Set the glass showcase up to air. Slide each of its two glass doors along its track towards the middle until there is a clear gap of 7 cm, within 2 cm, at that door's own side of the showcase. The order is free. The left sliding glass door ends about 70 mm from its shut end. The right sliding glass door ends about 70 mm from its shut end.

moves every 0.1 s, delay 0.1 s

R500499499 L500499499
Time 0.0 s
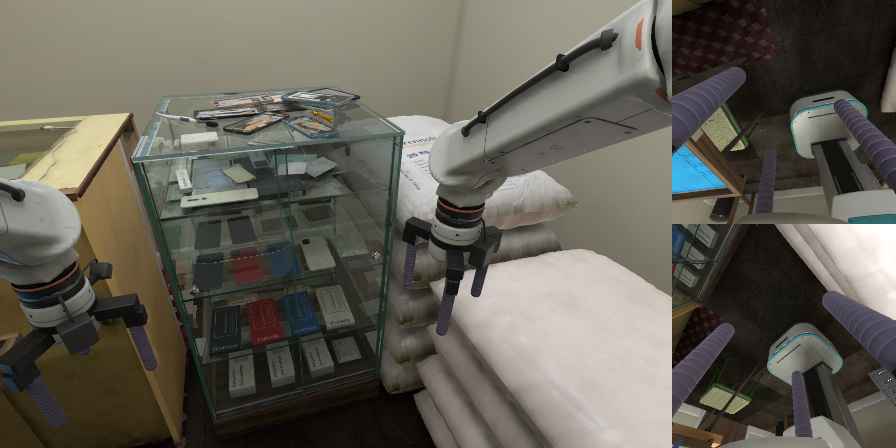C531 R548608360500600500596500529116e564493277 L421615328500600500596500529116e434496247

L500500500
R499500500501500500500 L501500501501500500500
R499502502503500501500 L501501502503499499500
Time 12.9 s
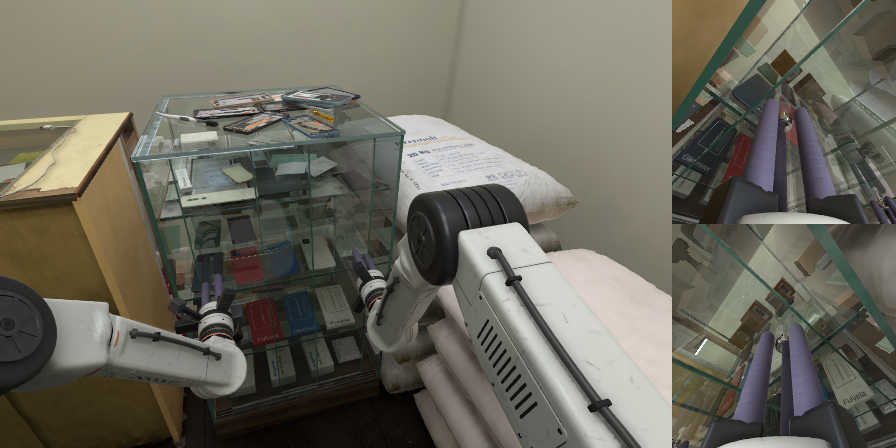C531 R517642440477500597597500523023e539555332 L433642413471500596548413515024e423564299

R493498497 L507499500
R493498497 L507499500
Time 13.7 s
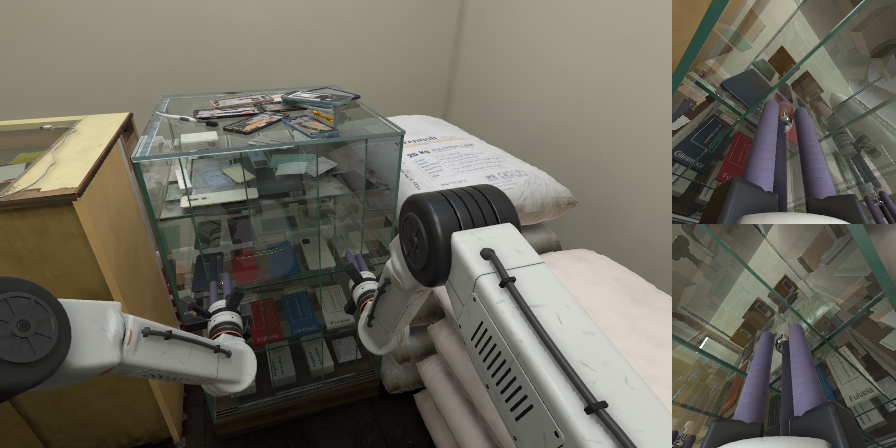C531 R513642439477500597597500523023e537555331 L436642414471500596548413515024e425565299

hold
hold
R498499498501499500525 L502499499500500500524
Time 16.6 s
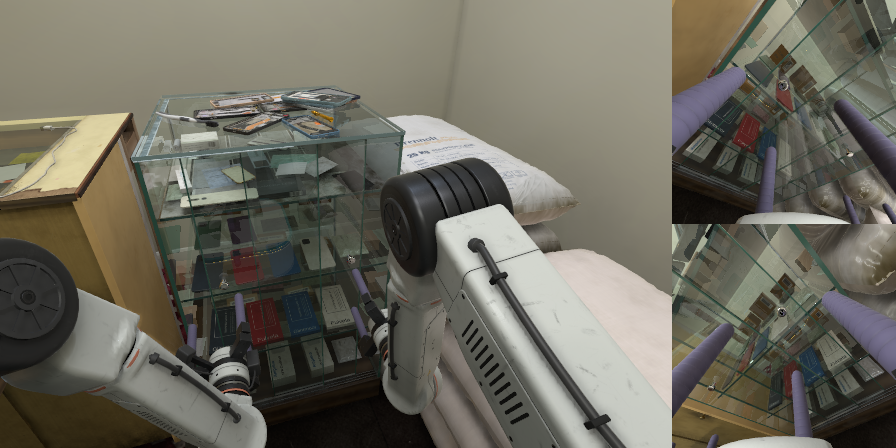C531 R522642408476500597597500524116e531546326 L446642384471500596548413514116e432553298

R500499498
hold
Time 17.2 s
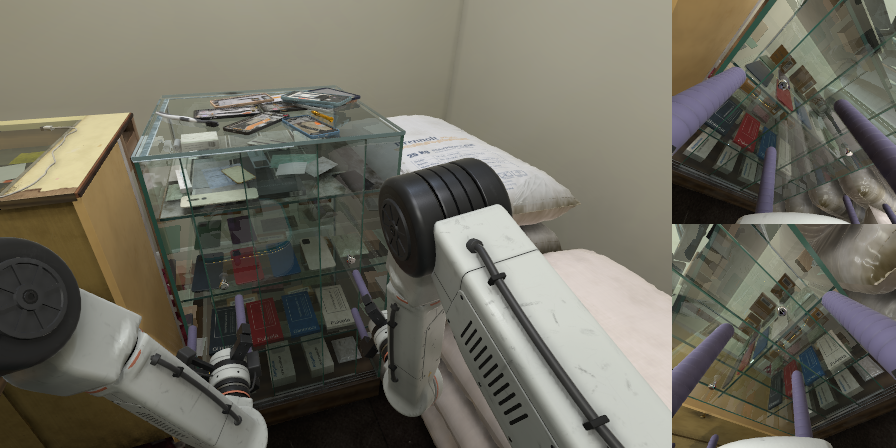C531 R522642408476500597597500524116e531546326 L446642383471500596548413514116e433553298

hold
hold
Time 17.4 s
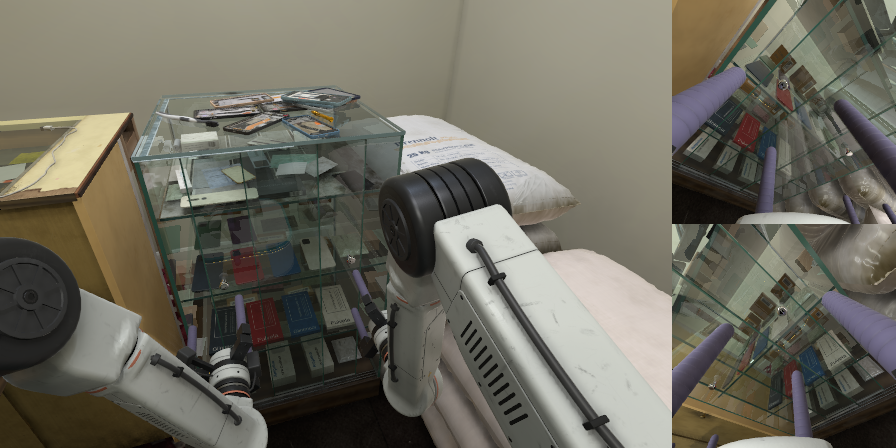C531 R522642408476500597597500524116e531546326 L446642383471500596548413514116e433553298

done
